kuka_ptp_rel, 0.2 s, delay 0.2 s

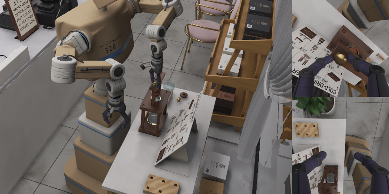R joints 124 54 -124 123 -74 13 -35, 322 -352 382, 0 0 -100, -98 -18 0, 59, tips 0 -39 146, 0 37 147. L joints 110 -8 -106 93 -70 19 154, 327 15 375, 0 0 -100, -79 61 0, 29, tips 0 23 146, 0 -23 146. Torso joints 648. Base. Camera 915 -1233 1483, -34 67 -66, 87 49 5

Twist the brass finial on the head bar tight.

R: GRIP(59.6)
L: GRIP(0.0)
L: SET_thumb({thumb_x 0.0, thumb_y -16.3, thumb_z -7.8})
L: SET_index({index_x 0.0, index_y 26.4, index_z -12.1})
